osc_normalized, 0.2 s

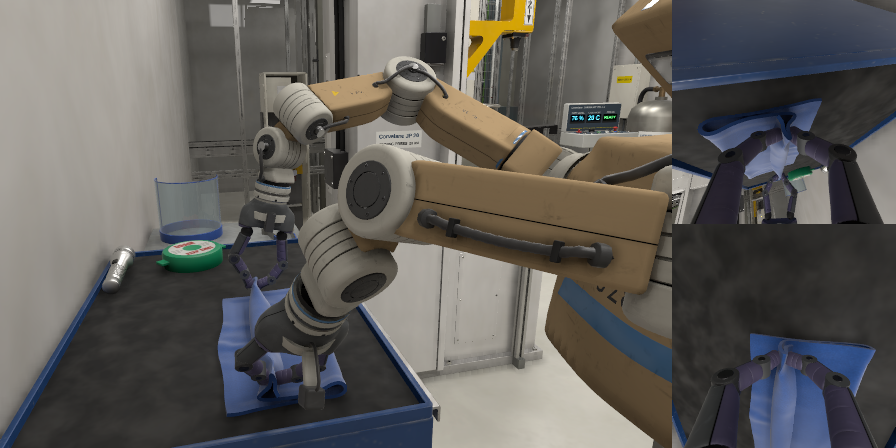R 507 -418 36, 22 0 -97, -97 0 -22, 1, tips 0 -11 144, 0 7 143. L 511 -126 36, 23 -55 -80, 97 7 23, 1, tips 0 10 144, 0 -8 143. Camera 557 364 355, -23 -93 -27, -97 24 -1

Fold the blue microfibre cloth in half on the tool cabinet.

[0.009, 0.002, -0.031, 0.000, -0.008, 0.000, 1.00, 0.000, 0.000, 0.000, 0.000, 0.000, 0.000, 0.011, -0.002, -0.025, 0.000, 0.000, 0.000, 1.00, 0.000, 0.000, 0.000, 0.000, 0.000, 0.000]
